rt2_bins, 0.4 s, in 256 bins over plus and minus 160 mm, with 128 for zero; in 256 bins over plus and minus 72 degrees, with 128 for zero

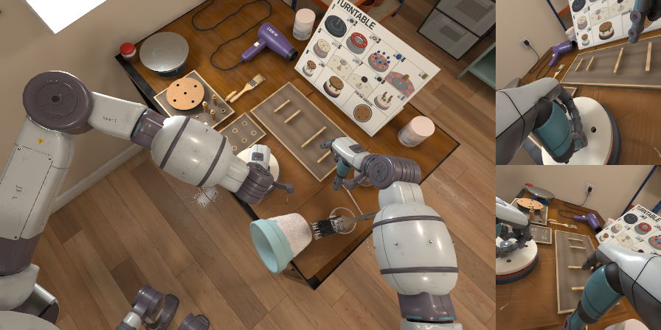R 866 -250 867, -12 13 -98, 74 68 0, 85, tips 21 -14 152, 21 130 153, 9 54 93. L 759 -56 810, -1 1 -100, -89 -46 0, 0, tips 28 -47 129, 30 -62 130, 9 -56 78. Base. Camera 481 -184 1695, 29 18 -94, 51 -86 -1

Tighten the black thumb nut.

0 128 128 128 128 128 128 73 128 128 128 128 128 128 128 128 128 128 128 128 128 128 128 255 126 127 129 128 129 130 128 128 129 128 128 128
